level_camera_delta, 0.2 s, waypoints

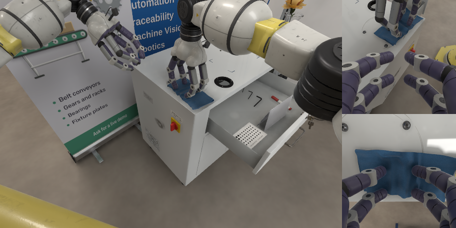R 71 518 691, -2 100 2, 63 2 -78, 56, tips 29 -40 234, 29 41 234, -29 41 234, -29 -41 234. L -167 417 758, 68 71 -19, -28 0 -96, 22, tips 30 24 234, 29 -24 235, -29 -24 235, -29 24 235. Camera 1398, 0 71 70, 100 0 0

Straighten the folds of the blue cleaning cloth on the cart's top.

R500500500500500500505t500496500i500503500m500503500r500498500 L500500500500500500501t500500500i500500500m500499500r500500500
